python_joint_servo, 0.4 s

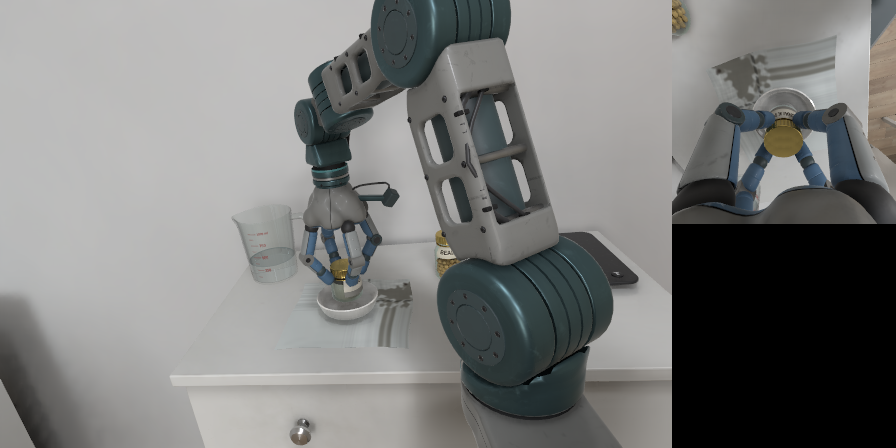R joints 37 -28 13 103 0 64 -85, 555 -162 83, 0 0 -100, 26 97 0, 40, tips 0 -30 156, 29 0 156, 0 29 156, -30 0 156. Torso joints 530. Camera 5 216 418, 77 -53 -35, -60 -79 -13
arm.servo_j([0.653, -0.483, 0.232, 1.795, -0.005, 1.116, -1.477])
arm.gripper.move(0.040)
arm.move_thumb(0.000, -0.030, 0.156)
arm.move_index(0.029, 0.000, 0.156)
arm.move_middle(0.000, 0.029, 0.156)
arm.move_ring(-0.030, 0.000, 0.156)
torso.move(0.530)

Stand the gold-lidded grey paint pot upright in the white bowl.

arm.servo_j([0.654, -0.486, 0.247, 1.816, -0.004, 1.080, -1.476])
arm.gripper.move(0.025)
arm.move_thumb(0.000, -0.019, 0.151)
arm.move_index(0.012, 0.000, 0.148)
arm.move_middle(0.000, 0.011, 0.148)
arm.move_ring(-0.011, 0.000, 0.148)
